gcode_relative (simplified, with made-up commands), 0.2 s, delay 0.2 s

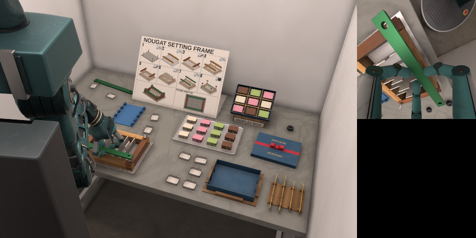R 433 34 67, 6 2 -100, -27 96 0, 26, tips 0 -20 134, 21 12 136, -17 10 135. Base. Camera -507 -355 1012, 77 9 -63, 11 -99 0

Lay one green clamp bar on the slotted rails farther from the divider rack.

G91 G1 X-0.1 Y-0.1 Z-4.5 A0.0 B0.0 C0.0 S11.4
